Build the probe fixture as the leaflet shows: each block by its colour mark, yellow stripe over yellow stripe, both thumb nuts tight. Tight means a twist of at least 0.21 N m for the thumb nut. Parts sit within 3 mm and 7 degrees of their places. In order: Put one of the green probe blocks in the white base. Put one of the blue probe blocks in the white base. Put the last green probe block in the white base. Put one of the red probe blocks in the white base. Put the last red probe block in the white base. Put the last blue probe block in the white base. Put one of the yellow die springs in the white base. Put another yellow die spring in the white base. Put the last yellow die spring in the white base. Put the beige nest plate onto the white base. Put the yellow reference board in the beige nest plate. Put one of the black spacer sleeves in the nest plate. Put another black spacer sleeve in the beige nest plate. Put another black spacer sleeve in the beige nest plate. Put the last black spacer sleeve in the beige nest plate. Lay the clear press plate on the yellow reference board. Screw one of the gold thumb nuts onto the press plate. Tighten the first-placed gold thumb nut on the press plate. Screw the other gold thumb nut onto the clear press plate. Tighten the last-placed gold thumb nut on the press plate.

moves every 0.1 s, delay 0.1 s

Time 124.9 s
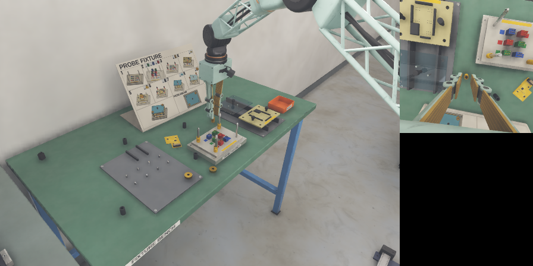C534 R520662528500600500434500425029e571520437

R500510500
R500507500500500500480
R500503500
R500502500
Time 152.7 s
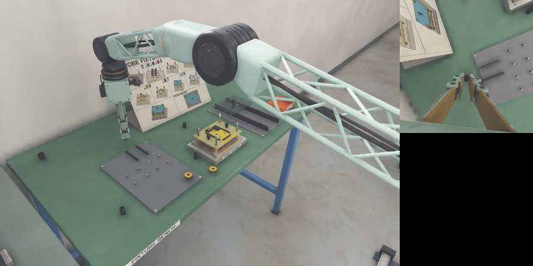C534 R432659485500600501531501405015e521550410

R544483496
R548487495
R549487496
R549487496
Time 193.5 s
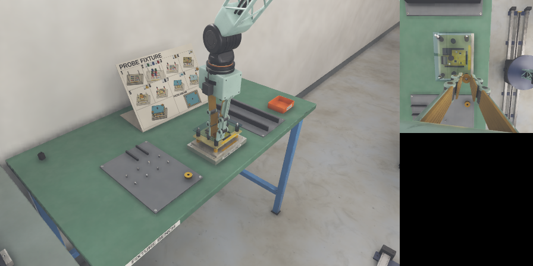C534 R521644464500600501559501419025e572476399

R500500500500540500500
R500500500499540500500
R500500500500540500500
R500500500500540501500
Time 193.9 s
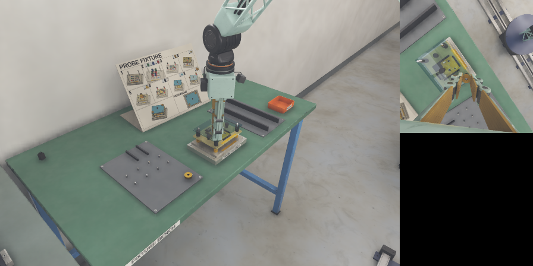C534 R521645464500600500502500400025e572476399

R500500499500540501500
R500500499499540500500
R500500499499540500500
R500500499499540500500
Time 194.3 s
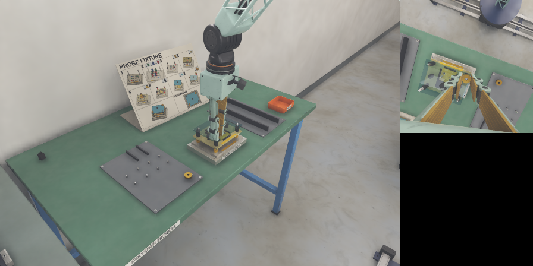C534 R521645465500600501444500417025e572476399

R500500499500541500500
R500500499499541500500
R500500499499540500500
R499500499500540500500
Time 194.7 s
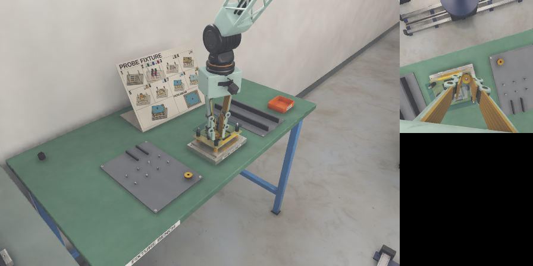C534 R521645465500600500406500466025e572476399

R499500499500540501500
R499500499500541501500
R499500499499541501500
R499500499499540501500
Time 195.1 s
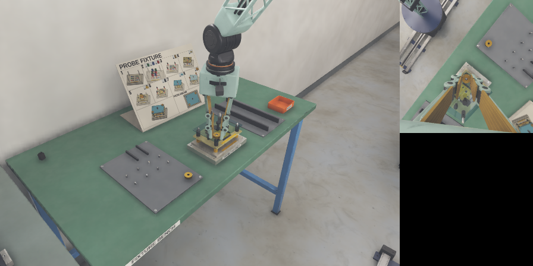C534 R521645465500600501404500527025e572476399

R499500499499540501500
R499500499500540500500
R499500499500541500500
R499500499500540501500
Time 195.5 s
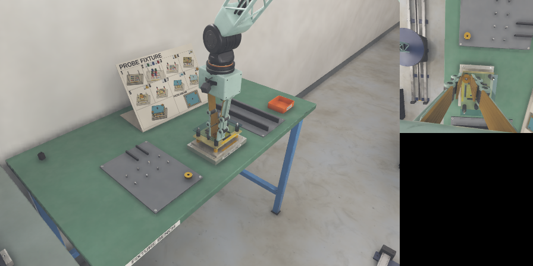C534 R521645465500600500431500572025e572476399

R499500499500540501500
R499500499500541501500
R499500499499541501500
R499500500500540501500
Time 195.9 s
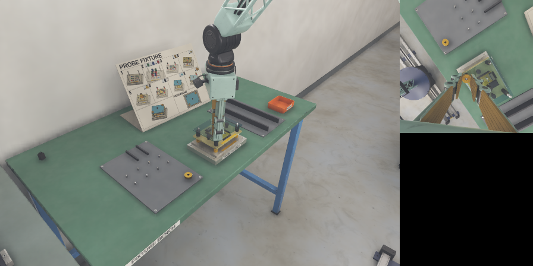C534 R521645464500600500494500600025e572476399

R499501500500540500500
R498500500500536500500
R499500500500528501500
R499500500500518501500
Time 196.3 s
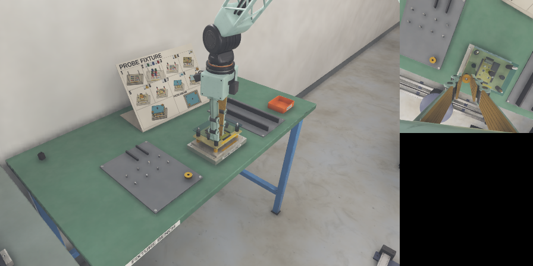C534 R521645464500600500545500589025e572476399

R499500500500508500500
R499500500500502500500
hold
hold
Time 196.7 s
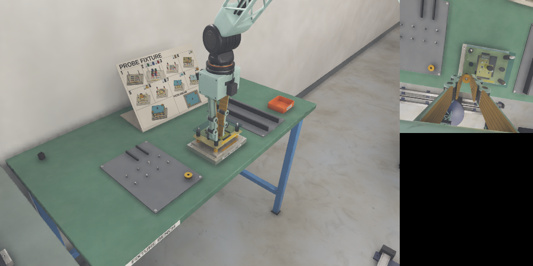C534 R521645464500600500565500576025e572476399

hold
R499501500500501500515
R499501500500501500510
hold
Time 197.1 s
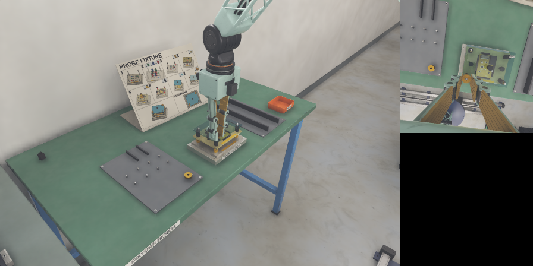C534 R521645464500600500565500576026e572476399

hold
hold
hold
R500499500500498500500
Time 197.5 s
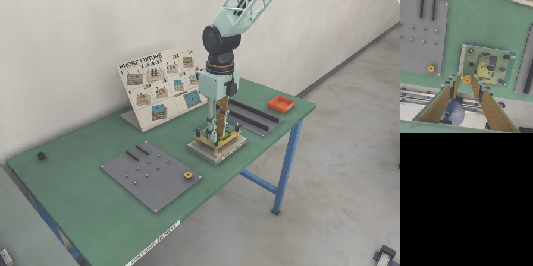C534 R521645464500600500565500576036e572476399

R500499500500486500500
R500500500500470500500
R500501500500462500500
R500500500500460500500
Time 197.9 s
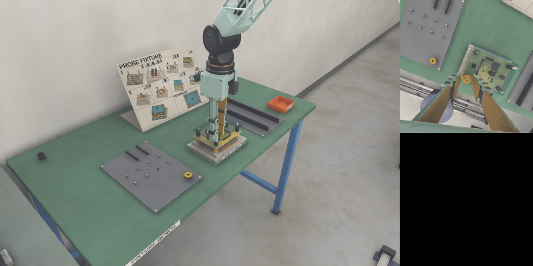C534 R521645464500600500540500592035e572476399

R500500500500460500500
R500500500500460500500
R500500500500460500500
R500500500500460500500
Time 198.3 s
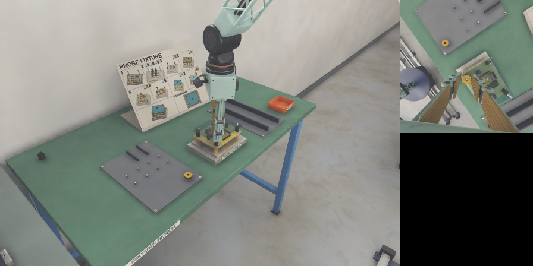C534 R521645464500600500479500598035e572476399

R500500500500460500500
R500500500500460500500
R500500500500460500500
R500500500500460500500
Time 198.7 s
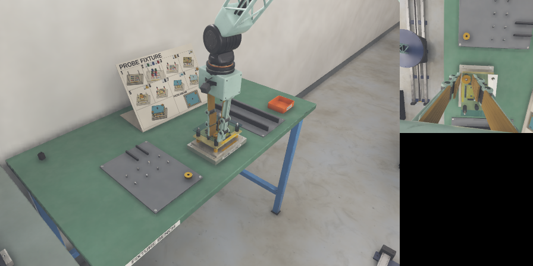C534 R521645464500600500427500568035e572476399

R500500500500460500500
R500500500500459500500
R500500500500460500500
R500500500500460499500
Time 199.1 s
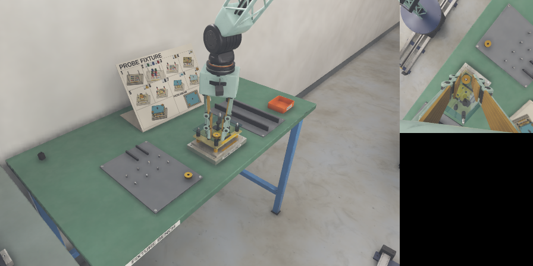C534 R521645464499600500401499513035e572476399

R500500500501460500500
R500500500500460500500
R501500500500460500500
R500500500500461500500
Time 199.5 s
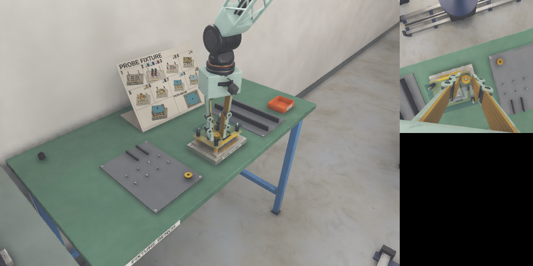C534 R521645464500600500412500453035e572476399

R500500500500461500500
R500500500500460500500
R500500500500460500500
R500500500501460500500
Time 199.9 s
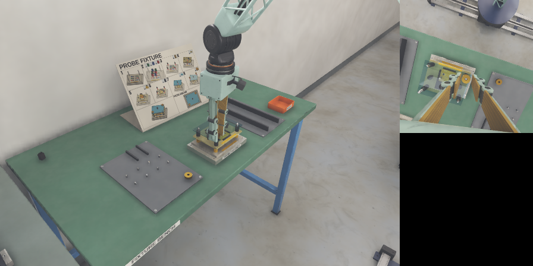C534 R521645464500600500455500411035e572476399

R500500500501460500500
R500500500500460500500
R500500500500459500500
R500500500500460500500
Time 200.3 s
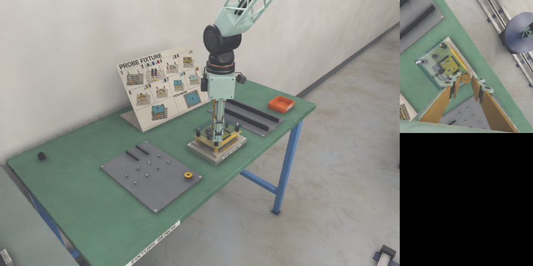C534 R521645464500600500514500401035e572476399

R500500500500460500500
R500500500500460500500
R500500500500460500500
R500500500500460500500
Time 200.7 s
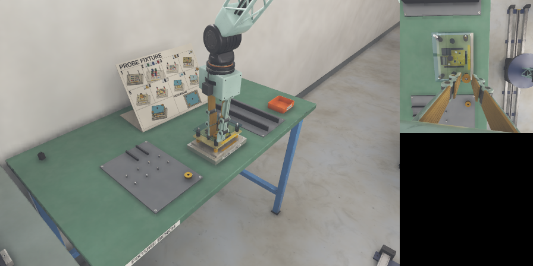C534 R521645464500600500569500428035e572476399

R500500500501460500500
R500500500501460500500
R500500500500462500500
R500500500500470500500
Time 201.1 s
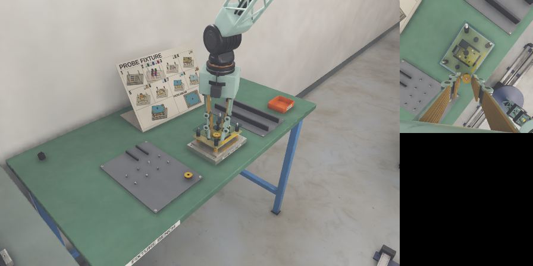C534 R521645464500600500598501481035e572476399

R500500500500479500475
R500499500500489500500
hold
hold
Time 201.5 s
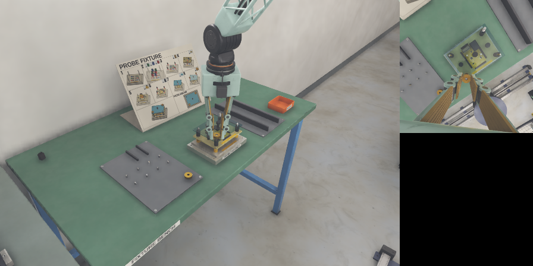C534 R521645464500600500600500508025e572476399

R499501500500503500500
R499501500500517500500
R499501500500533500500
R499501500500540500500
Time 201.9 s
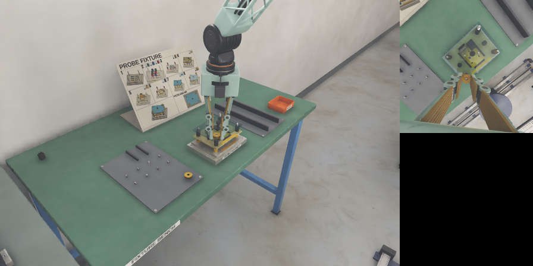C534 R521645464500600500600500491025e572476399

R499501500500541500500
R499501500500541500500
R500501500500541500500
R500501500500541500500
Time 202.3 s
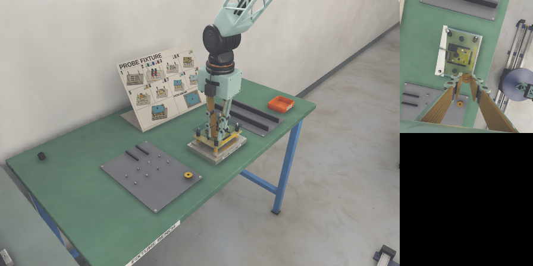C534 R521645464500600500576500434025e572476399

R500501500500541500500
R500501500500540500500
R500501500500540501500
R500501500500540501500
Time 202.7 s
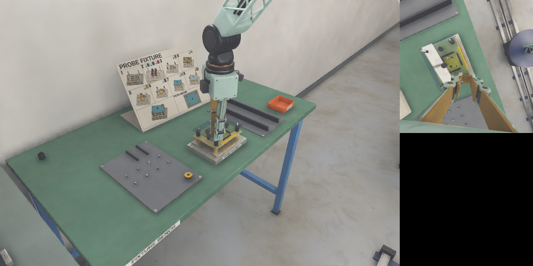C534 R521645464500600500523500403025e572476399

R500501500500540500500
R500501500499540500500
R500501499500540500500
R500501499500540500500
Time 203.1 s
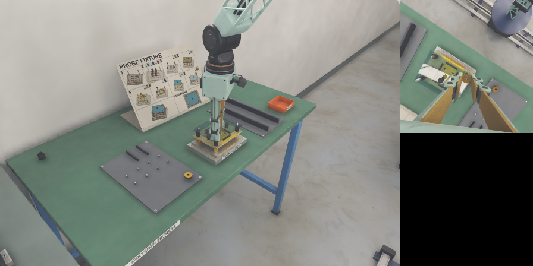C534 R521645465500600500463500407025e572476399

R500501499499540500500
R500501499499540501500
R500501499500540500500
R500501499500541500500
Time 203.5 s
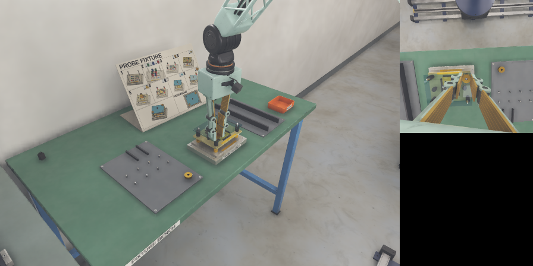C534 R521645465500600501416500445025e572476399

R500501499499541500500
R500501499499540501500
R499501499500540501500
R499501499500540500500
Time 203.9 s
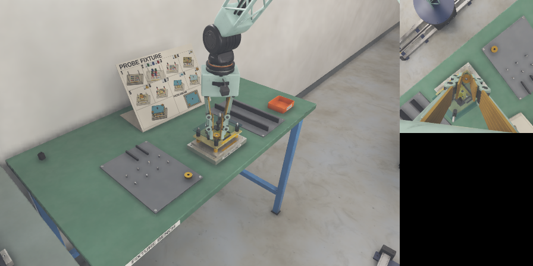C534 R521645465500600500400500504025e572476399

R499501499499540500500
R499501499499540501500
R499501499500540501500
R499501499500540501500
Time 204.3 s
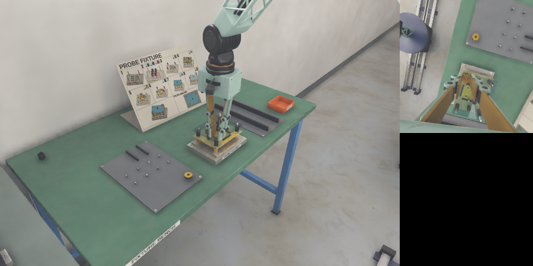C534 R521645465500600500421500562025e572476399

R499501499500540501500
R499501499500540501500
R499501499500540501500
R499501499500541501500
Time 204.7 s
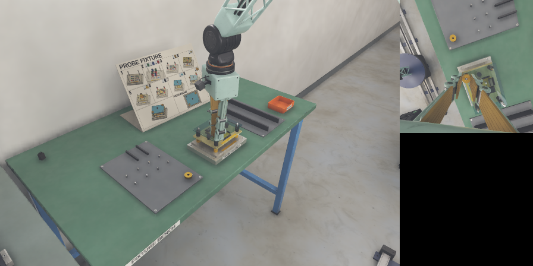C534 R521645464500600500471500596025e572476399

R498501499500540501500
R498501500500540500500
R498501500500540501500
R499501500500538501500
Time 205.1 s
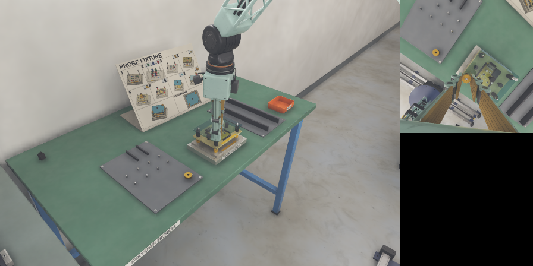C534 R521645464501600500532500595025e572476399

R499501500500529501500
R498501500500519500500
R498501500500509500500
hold
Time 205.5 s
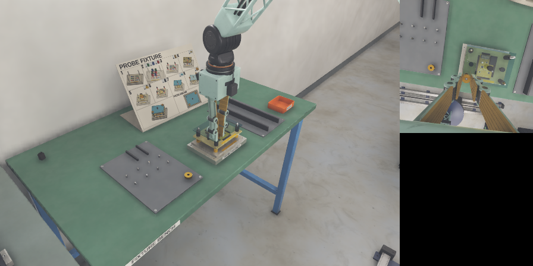C534 R521645464500600500565500576025e572476399

hold
R499501500500500501515
R499501500500500501510
R499500500500499500500
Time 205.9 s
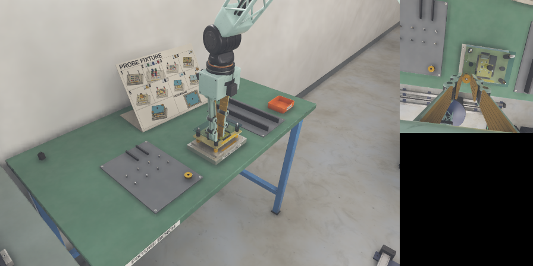C534 R521645464500600500566500575033e572476399

hold
R500500500500495500500
R500500500500480500500
R500500500500465500500
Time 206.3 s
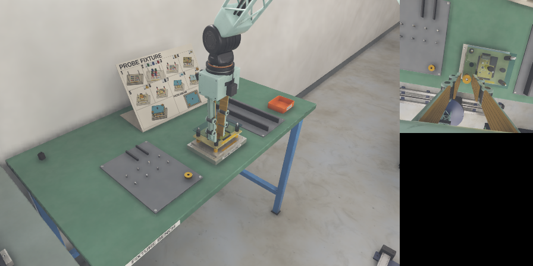C534 R521645464500600500561500579035e572476399

R500500500500459500500
R500500500500460500500
R500500500500460500500
R500500500500460500500
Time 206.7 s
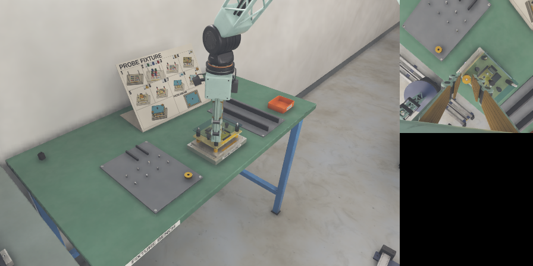C534 R521645464500600500505500600035e572476399

R500500500500460500500
R500500500500460500500
R500500500500460500500
R500500500500460500500
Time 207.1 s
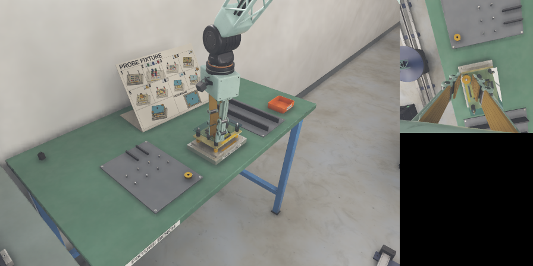C534 R521645464500600500446500584035e572476399

R500500500500460500500
R500500500500460500500
R500500500500460500500
R500500500500460500500
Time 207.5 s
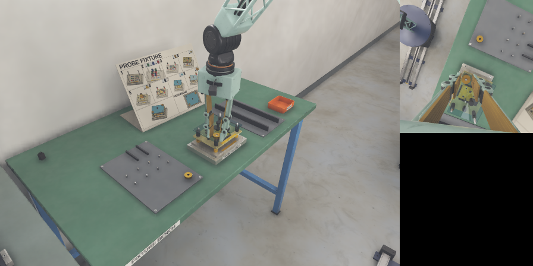C534 R521645464500600500407500537035e572476399

R500500500500460500500
R500500500500460500500
R500500500500460500500
R500500500500460500500
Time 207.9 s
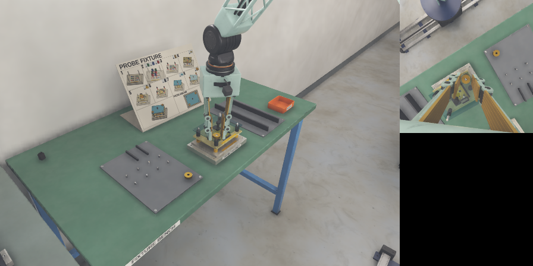C534 R521645464500600500403500477035e572476399

R500500500500460500500
R500500500501460500500
R500500500501460500500
R500500500500460500500
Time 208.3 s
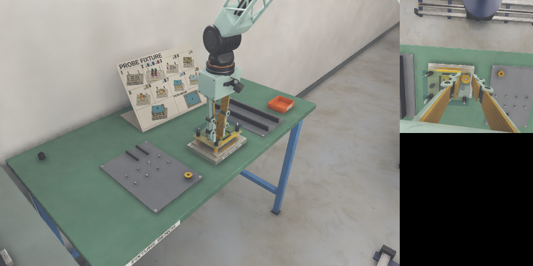C534 R521645464500600500434500425035e572476399

R500501501500460500500
R500500500500460500500
R500500500500460500500
R500500500500460500500
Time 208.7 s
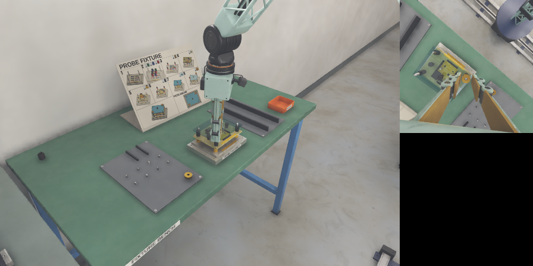C534 R521645464499600500489500401035e572476399

R501500500500460500500
R500500500501460500500
R500500500501460500500
R500500500500460499500
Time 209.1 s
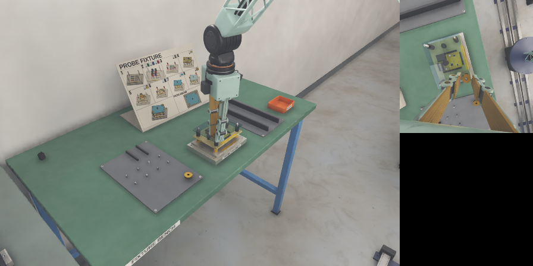C534 R521645464499600500542500409035e572476399

R500500500500460499500
R500500500500460500500
R500500500500460500500
R500500500500460500500
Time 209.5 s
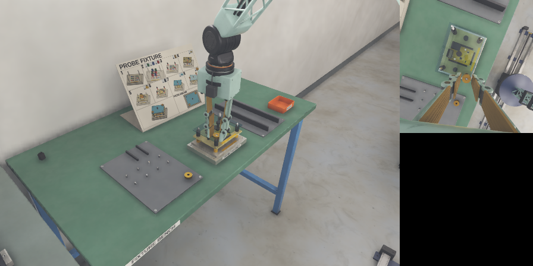C534 R521645464500600500590500457035e572476399

R500500500500464500500
R500500500500473500500
R500500500500483500475
R500500500500493500500
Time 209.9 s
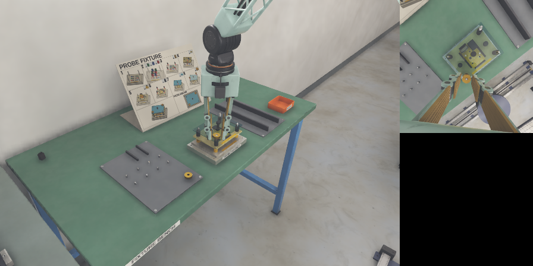C534 R521645464500600500600500504035e572476399

hold
hold
hold
hold
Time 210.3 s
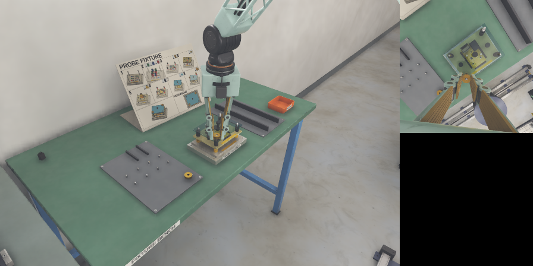C534 R521645464500600500600500507025e572476399

R499500500500508500500
R499500500500524500500
R499500500500536501500
R499500500500540501500
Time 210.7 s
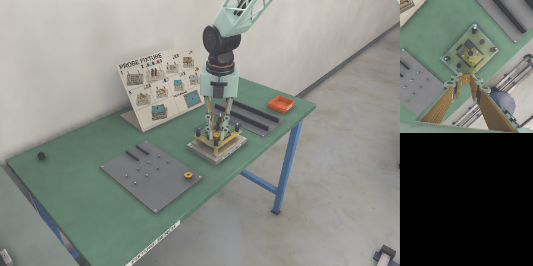C534 R521645464500600500599500483025e572476399

R499500500500540500500
R499500500500540500500
R500500500500541501500
R500500500500541501500
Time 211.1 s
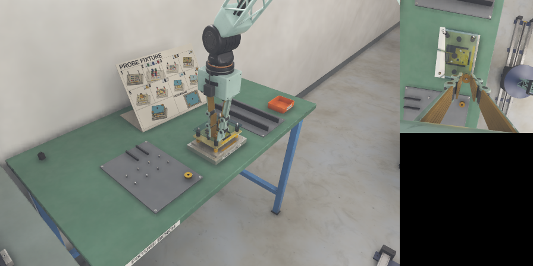C534 R521645464500600500571500430025e572476399

R500501500500540500500
R499501500500540500500
R500501500500540501500
R500501500500540501500
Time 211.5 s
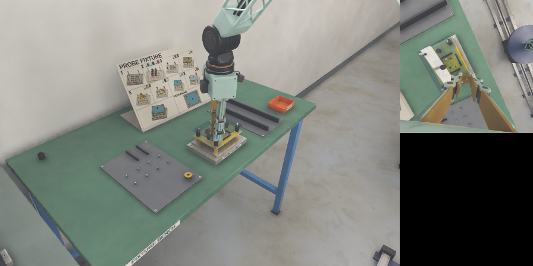C534 R521645464500600500517500401025e572476399

R500501500500540500500
R499501500500540500500
R500500499500540500500
R500501499500540501500
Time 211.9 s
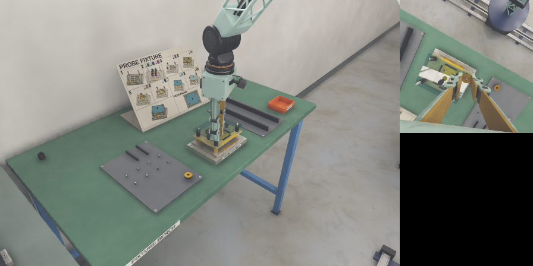C534 R521645464500600500457500410025e572476399

R500501499500540501500
R500501499499540500500
R499500499499539500500
R500500499499540500500
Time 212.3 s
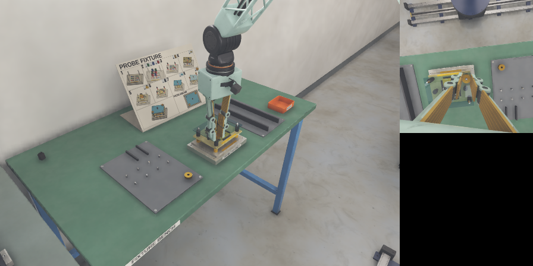C534 R521645465500600500413500451025e572476399

R500500499500540501500
R500501499500540501500
R499501499500540500500
R499501499499540500500
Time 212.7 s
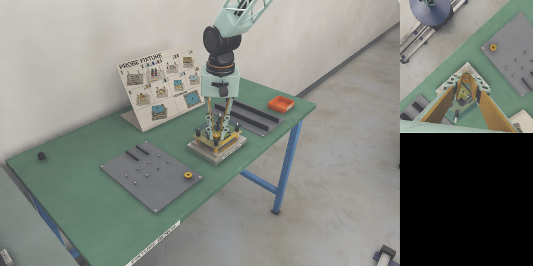C534 R521645465500600501400500503025e572476399

R499500499499540501500
R499500499499540501500
R499500499500540501500
R499500499500540501500
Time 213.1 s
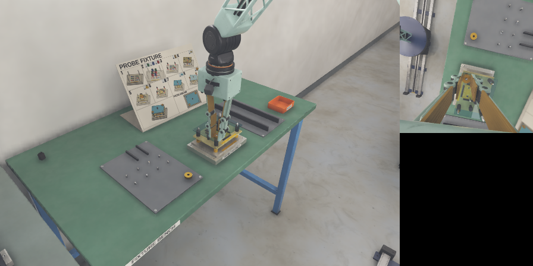C534 R521645465500600500425500566025e572476399

R499500499500540501500
R499500499500540501500
R499500499500540501500
R499500499500540501500
